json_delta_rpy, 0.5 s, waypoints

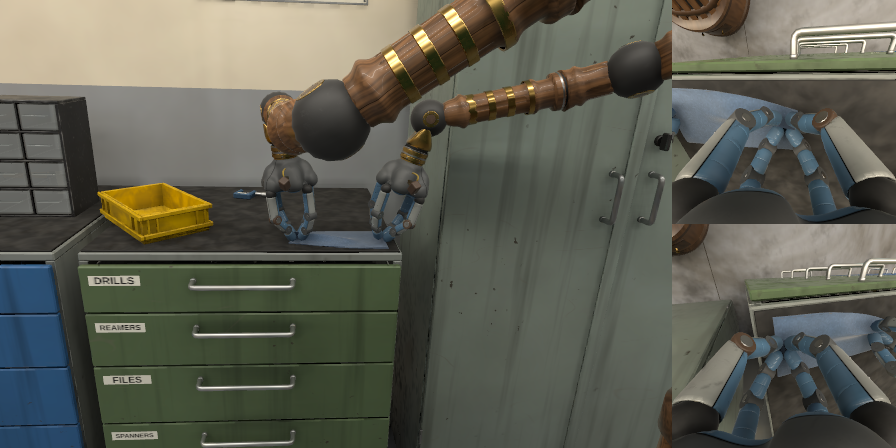R 533 457 976, 1 31 -95, 73 65 22, 11, tips 0 -16 179, 15 0 179, 0 14 180, -16 0 179. L 540 662 973, 0 -14 -99, -68 72 -10, 11, tips 0 16 179, 18 0 179, 0 -14 179, -18 0 179. Camera -518 647 1344, 95 -7 -31, -6 -100 3

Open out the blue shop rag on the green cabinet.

{"right": {"position": {"x": 0.9, "y": -2.9, "z": 1.1}, "grip": 0.00, "thumb": {"thumb_x": 0.0, "thumb_y": 9.1, "thumb_z": -0.7}, "index": {"index_x": -11.8, "index_y": -0.2, "index_z": 1.8}, "middle": {"middle_x": -0.2, "middle_y": -11.8, "middle_z": 0.8}, "ring": {"ring_x": 10.5, "ring_y": -0.2, "ring_z": -0.6}}, "left": {"position": {"x": 0.5, "y": 1.7, "z": 2.0}, "grip": 0.00, "thumb": {"thumb_x": 0.0, "thumb_y": -5.4, "thumb_z": -0.5}, "index": {"index_x": -6.9, "index_y": -0.4, "index_z": -0.4}, "middle": {"middle_x": -0.4, "middle_y": 6.5, "middle_z": -0.1}, "ring": {"ring_x": 7.0, "ring_y": 0.3, "ring_z": -0.4}}}
